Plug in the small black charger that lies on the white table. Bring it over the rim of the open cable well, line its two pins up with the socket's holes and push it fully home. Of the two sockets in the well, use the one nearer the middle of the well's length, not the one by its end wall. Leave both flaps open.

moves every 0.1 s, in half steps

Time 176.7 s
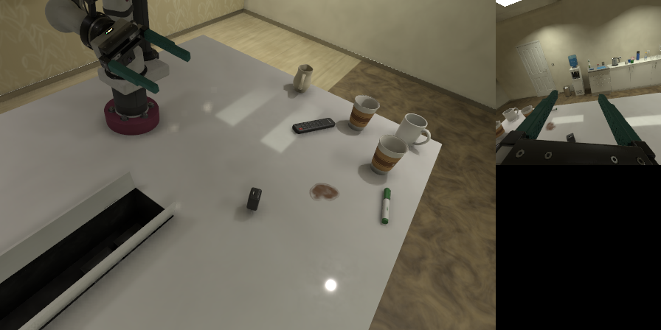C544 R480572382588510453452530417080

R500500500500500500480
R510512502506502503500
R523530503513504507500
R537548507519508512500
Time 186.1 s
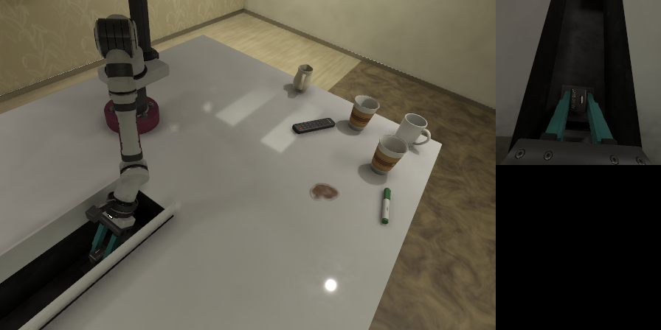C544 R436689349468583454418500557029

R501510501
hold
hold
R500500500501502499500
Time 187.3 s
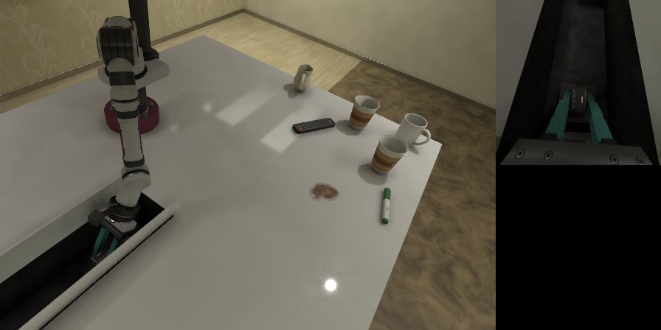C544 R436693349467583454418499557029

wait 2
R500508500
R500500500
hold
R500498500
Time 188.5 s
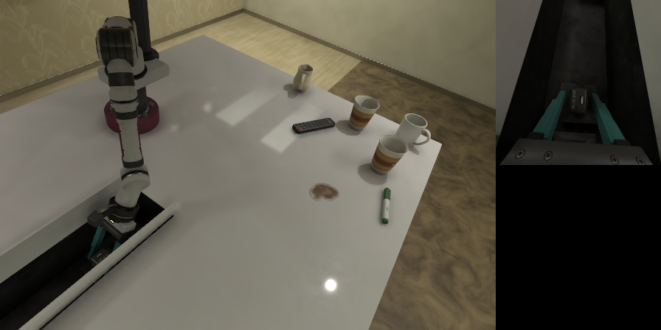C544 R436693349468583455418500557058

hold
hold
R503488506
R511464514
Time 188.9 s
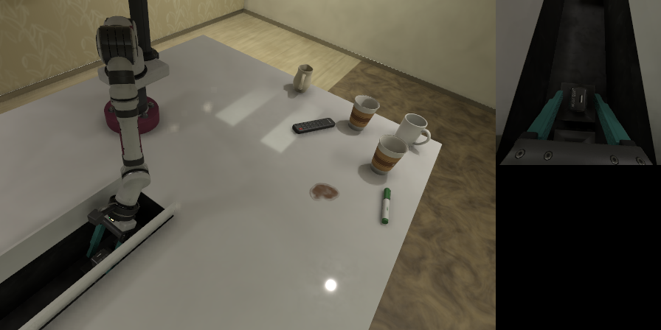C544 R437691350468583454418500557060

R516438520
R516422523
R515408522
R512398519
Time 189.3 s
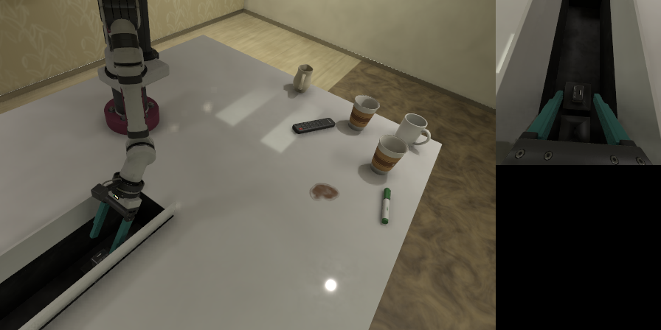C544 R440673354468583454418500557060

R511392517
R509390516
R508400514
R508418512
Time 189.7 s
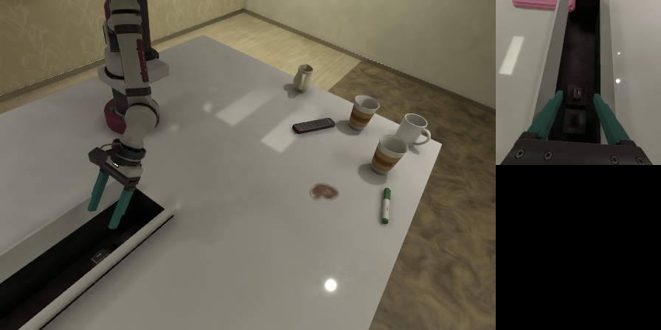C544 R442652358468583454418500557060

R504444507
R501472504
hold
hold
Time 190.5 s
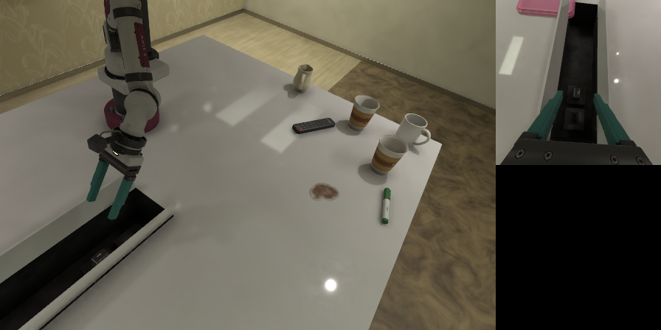C544 R443646359468583455418500557060

hold
hold
hold
hold
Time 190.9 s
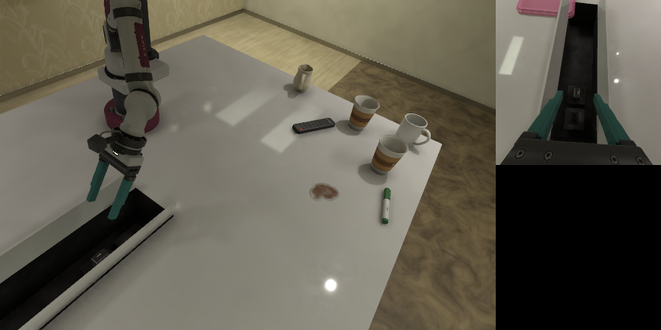C544 R443646359468583455418500557060

done
